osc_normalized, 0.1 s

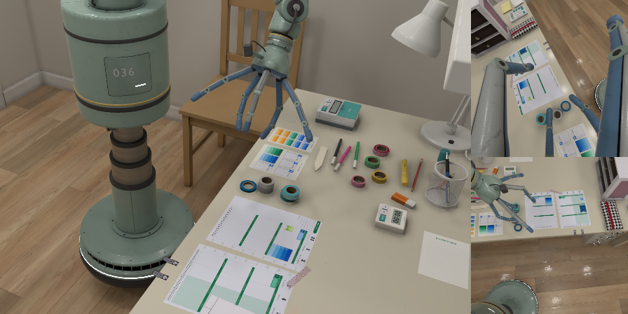R 512 208 215, 36 -46 -81, -69 45 -57, 98, tips 0 -62 192, 138 -45 165, 30 42 192, -30 42 192, -138 -45 165. Camera 1366 -188 807, -75 32 -58, 36 93 4

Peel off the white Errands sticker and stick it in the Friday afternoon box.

[-0.035, 0.042, -0.042, 0.082, -0.043, -0.134, 0.14, 0.000, 0.020, 0.000, 0.000, 0.000, 0.000, -0.013, -0.018, 0.000, 0.013, -0.018, 0.000, 0.000, 0.000, 0.000]
